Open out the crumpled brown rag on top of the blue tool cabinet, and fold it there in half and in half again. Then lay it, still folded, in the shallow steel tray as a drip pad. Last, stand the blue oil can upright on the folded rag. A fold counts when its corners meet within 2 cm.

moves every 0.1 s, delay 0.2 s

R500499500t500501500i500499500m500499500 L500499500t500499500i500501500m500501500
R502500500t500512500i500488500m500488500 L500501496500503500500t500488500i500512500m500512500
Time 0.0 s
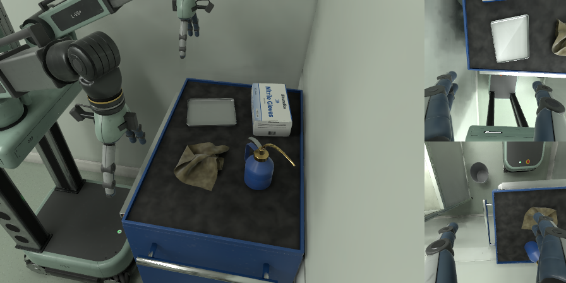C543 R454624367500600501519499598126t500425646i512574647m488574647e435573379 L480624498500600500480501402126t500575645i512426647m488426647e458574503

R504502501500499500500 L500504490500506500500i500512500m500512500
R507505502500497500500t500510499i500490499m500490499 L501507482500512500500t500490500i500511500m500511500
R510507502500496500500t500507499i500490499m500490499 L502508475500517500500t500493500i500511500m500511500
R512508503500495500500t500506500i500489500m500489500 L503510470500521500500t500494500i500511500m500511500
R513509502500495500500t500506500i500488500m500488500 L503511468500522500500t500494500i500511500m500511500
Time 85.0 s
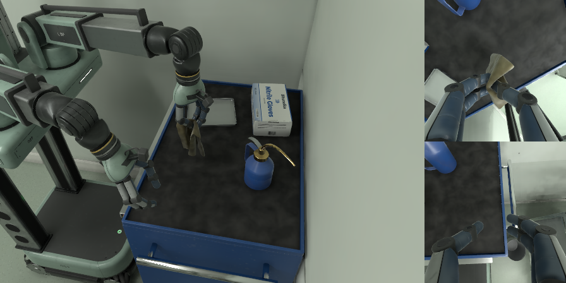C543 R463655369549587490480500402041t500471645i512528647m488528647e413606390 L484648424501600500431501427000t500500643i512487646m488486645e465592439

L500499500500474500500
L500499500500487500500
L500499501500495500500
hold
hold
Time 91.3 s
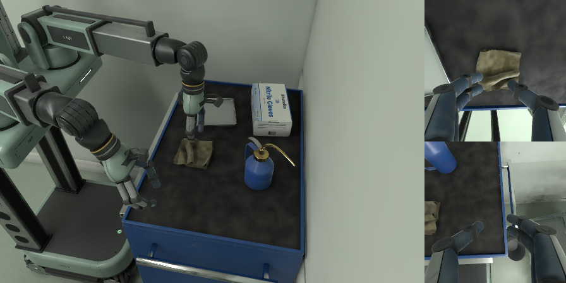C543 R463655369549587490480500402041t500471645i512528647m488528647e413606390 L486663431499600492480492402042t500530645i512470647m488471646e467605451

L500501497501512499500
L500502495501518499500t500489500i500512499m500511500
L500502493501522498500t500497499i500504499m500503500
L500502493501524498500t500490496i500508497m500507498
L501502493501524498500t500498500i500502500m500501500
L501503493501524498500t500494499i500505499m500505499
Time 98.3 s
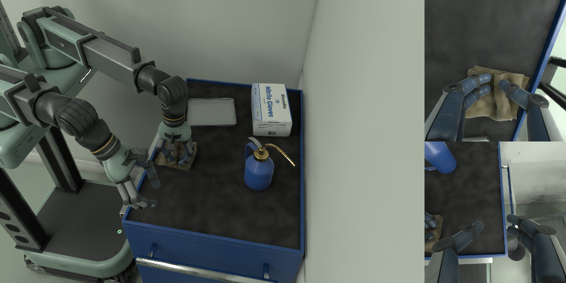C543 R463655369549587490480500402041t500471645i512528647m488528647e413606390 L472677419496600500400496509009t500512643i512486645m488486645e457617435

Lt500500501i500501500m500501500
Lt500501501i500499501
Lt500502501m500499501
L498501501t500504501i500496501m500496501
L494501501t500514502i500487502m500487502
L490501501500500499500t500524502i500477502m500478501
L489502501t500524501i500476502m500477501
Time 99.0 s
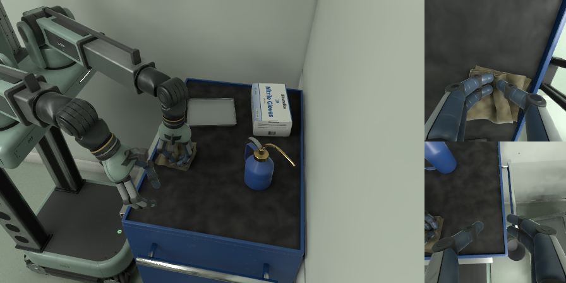C543 R463655369549587490480500402041t500471645i512528647m488528647e413606390 L472678419496600500400496509011t500514644i512487645m488486646e456618435

L490502501500500498500t500520500i500477501m500478500
L492503501t500514499i500481500m500483500
L494503501t500507500i500485500m500487500
Lt500499500i500489500m500491500
Lt500496500i500501501m500502500
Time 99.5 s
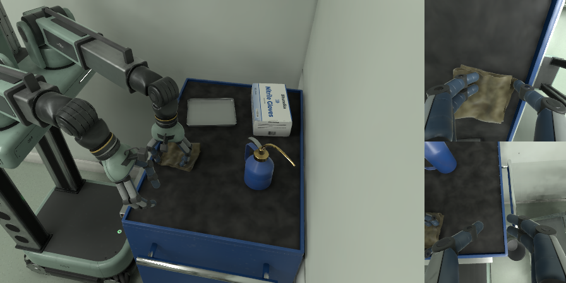C543 R463655369549587490480500402041t500471645i512528647m488528647e413606390 L468678419499600499400499509064t500542645i512462646m488461646e452617436

Lt500490500i500510501m500510500
L501499500t500497500i500502501m500503501
L500493500t500491499i500508500m500507500
L501486499t500488498i500511499m500510499
L505477499t500491499i500508500m500507499
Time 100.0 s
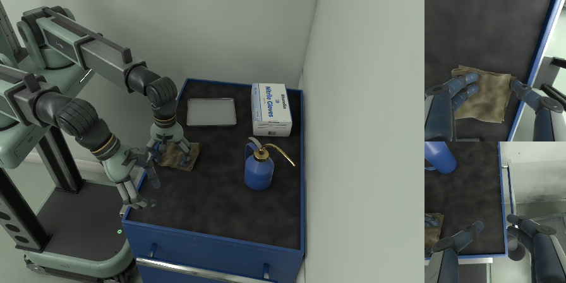C543 R463655369549587490480500402041t500471645i512528647m488528647e413606390 L468678419499600500400499509057t500536645i512462646m488462646e450617436

L509471498i500505500m500505500
L513469498t500512502i500493501m500493501
L512475499i500492501
L508484499t500510501
hold
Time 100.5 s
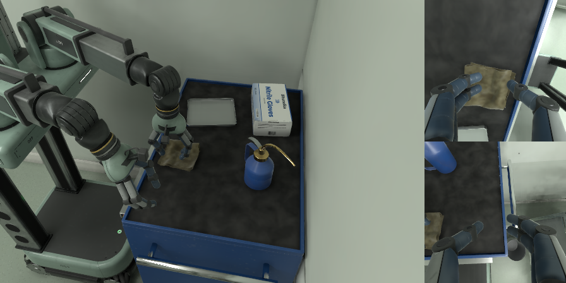C543 R463655369549587490480500402041t500471645i512528647m488528647e413606390 L471667418498600500400498509053t500535646i512466646m488465646e454608435

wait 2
L500499501
L500500501500501500500
L500502500499505500500
L500504498498510500500
L500507496497515501500
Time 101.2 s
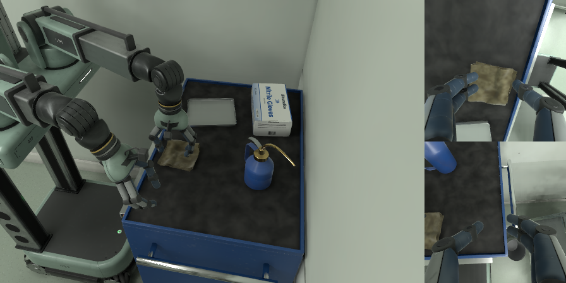C543 R463655369549587490480500402041t500471645i512528647m488528647e413606390 L472666418498600500400498509059t500539646i512463647m488463647e455607434

L500509495497519501500
L500511495497520501500
L500511495497521501500
L500511495497521501500
L499510495496521501500
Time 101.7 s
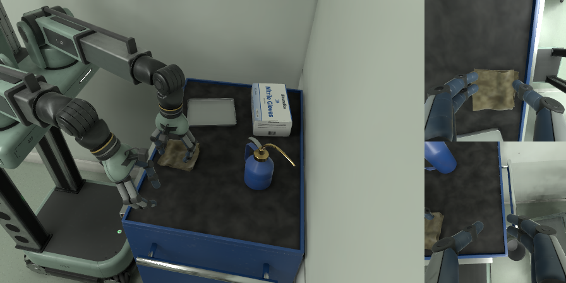C543 R463655369549587490480500402041t500471645i512528647m488528647e413606390 L472669416497600497405498530059t500539646i512463647m488463647e456610434

L499509496497519501500
L499508497497516501500
L500505498498511500500
hold
hold
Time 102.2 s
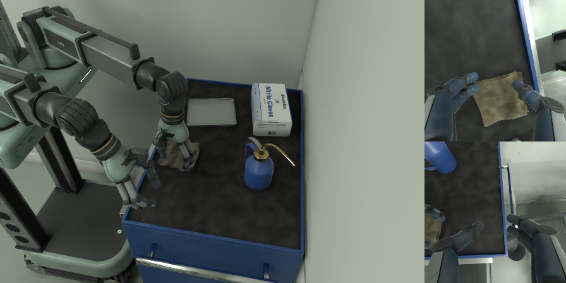C543 R463655369549587490480500402041t500471645i512528647m488528647e413606390 L472674414494600494418499557059t500539646i512463647m488463647e457614434

hold
hold
L501505500
L501510500
L502513500
L501511501
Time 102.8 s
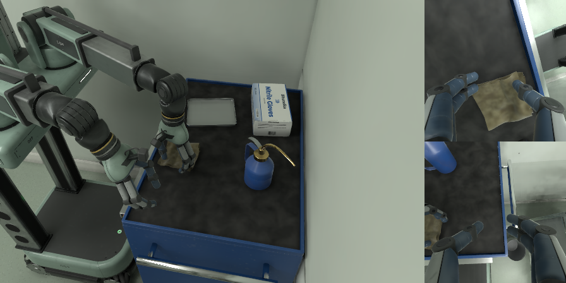C543 R463655369549587490480500402041t500471645i512528647m488528647e413606390 L472674413494600493420500560059t500539646i512463647m488463647e457615434

hold
L500503501
hold
hold
Lt500516500
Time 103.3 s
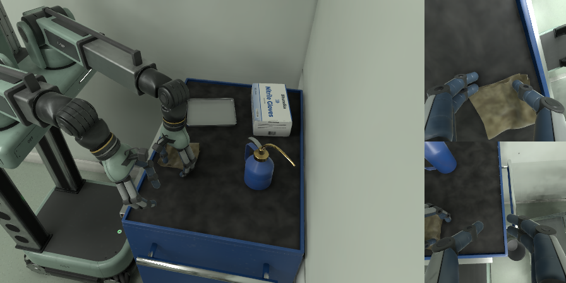C543 R463655369549587490480500402041t500471645i512528647m488528647e413606390 L472678413494600493420499560059t500538645i512463647m488463647e457618434

hold
Lt500514500
hold
hold
hold
hold
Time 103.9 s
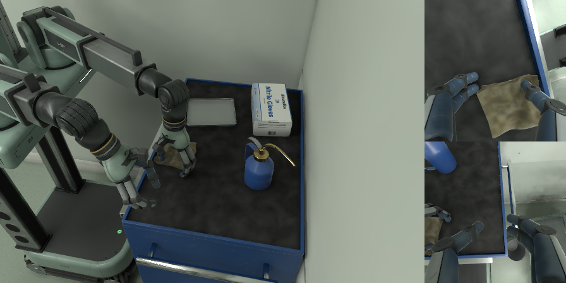C543 R463655369549587490480500402041t500471645i512528647m488528647e413606390 L472678413494600493420500560075t500554646i512463647m488463646e457618434

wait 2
L501495501
L501489501
L502481502501498500500
L503477505502495499500
L505474509503490498500
L507475513504487496500
L507477514504486496500
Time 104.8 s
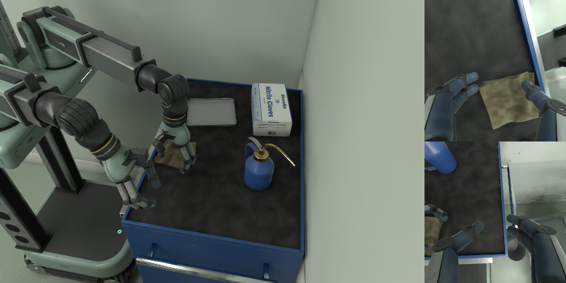C543 R463655369549587490480500402041t500471645i512528647m488528647e413606390 L473674414495600494419499558075t500555646i512463647m488462647e458614434

L507480512504487496500
L505487508503491498500
hold
hold
hold
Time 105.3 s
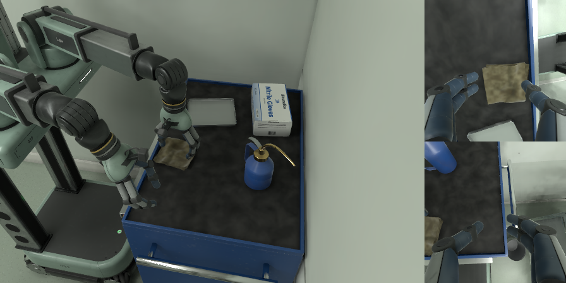C543 R463655369549587490480500402041t500471645i512528647m488528647e413606390 L476665419500600499409501542075t500555646i512463647m488462647e457606435

hold
L497502504501501501500t500501500i500482500m500482500
L493506508501501503500t500513500i500470500m500470500
L489510511502501504500t500518501i500467500m500467500
L487513513502501505500t500516500i500479499m500479499
L488516512502501504500
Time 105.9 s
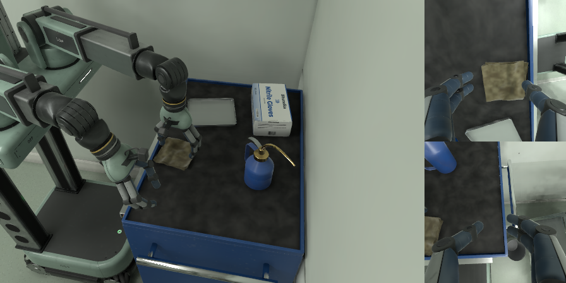C543 R463655369549587490480500402041t500471645i512528647m488528647e413606390 L475665420499600500409499542094t500558646i512447648m488447648e457607436

L490519509t500504499
L493519506
L495517503t500501500
L493512503
L490508504
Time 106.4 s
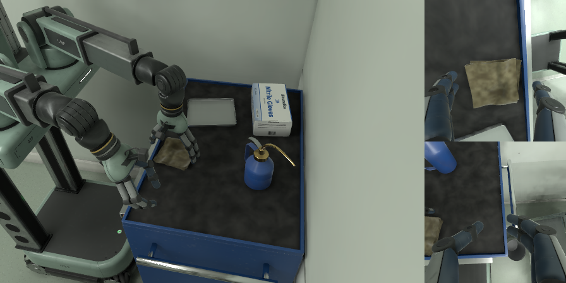C543 R463655369549587490480500402041t500471645i512528647m488528647e413606390 L470672424494600502410494543126t500575646i512427647m488426647e455613438

L489503504
L489500504
L491499503
hold
L500498501
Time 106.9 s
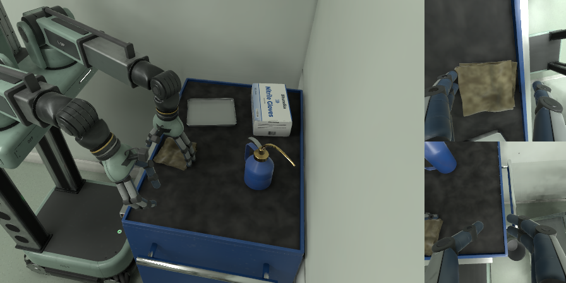C543 R463655369549587490480500402041t500471645i512528647m488528647e413606390 L467676425494600502410494543126t500576646i512426647m488426647e452616440

L505495500
L509486501
L511476503500501500500
L513467509499506499500
L515464513498510497500
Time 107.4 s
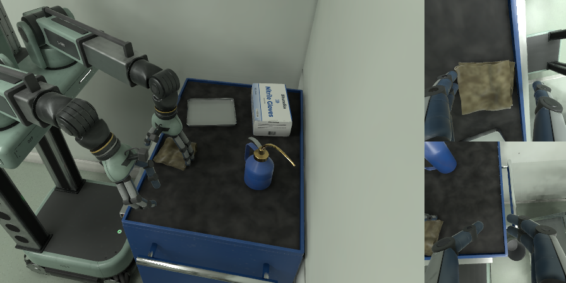C543 R463655369549587490480500402041t500471645i512528647m488528647e413606390 L467674425494600502410494543126t500576646i512426647m488426647e452615440

L512473512498510497500
L507485507
hold
hold
hold
